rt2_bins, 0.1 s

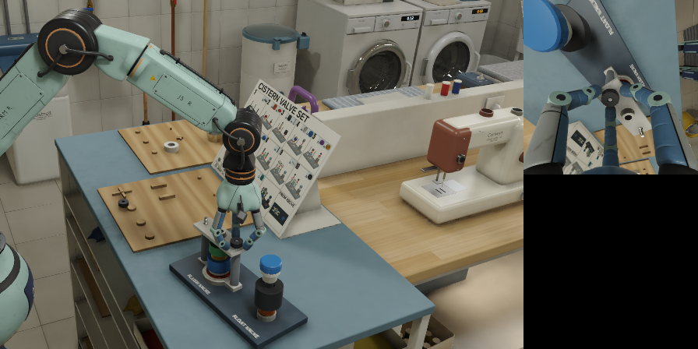R 495 -220 148, 0 0 -100, -66 75 0, 32, tips 0 -24 147, 21 12 147, -21 12 147. Base. Camera 73 -1218 902, 37 79 -48, 92 -39 6

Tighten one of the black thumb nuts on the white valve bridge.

0 127 128 128 128 129 129 198 128 128 128 128 128 128 128 128 128 128 128 128
